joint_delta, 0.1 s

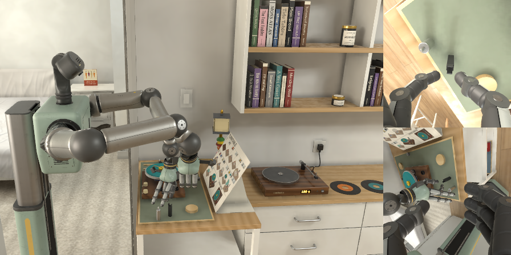R joints 132 64 -125 98 -61 46 -128, 539 -287 335, 7 61 -79, -9 -78 -61, 50, tips 0 -35 145, 23 33 147, 0 33 147, -23 33 146. L joints 99 5 -110 92 -67 11 53, 486 -41 111, -4 -5 -100, 55 83 -7, 20, tips 0 20 145, 23 -101 131, 0 -18 147, -23 -102 129. Torso joints 749. Base. Camera 367 -1552 954, 13 94 -32, 99 -14 2

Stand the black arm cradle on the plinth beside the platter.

R500501500500500500499499t500500500i500500500m500500500r500500500 L492499496495506491497499t500500500i500498498m500500500r500500500 B500500500
